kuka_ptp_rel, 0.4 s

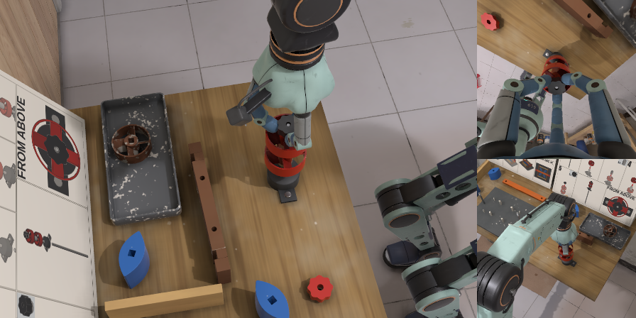R joints -4 8 102 -1 59 93, 433 32 999, 1 0 -100, 4 -100 0, 21, tips 0 -18 145, 16 8 146, -16 11 146. Torso joints 206. Base. Camera 590 464 1684, -10 -50 -86, -97 22 -1

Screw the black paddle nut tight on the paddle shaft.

PTP_REL {A1 -0.06, A2 0.10, A3 -0.14, A4 -0.11, A5 0.36, A6 3.91}
GRIP(26.4)
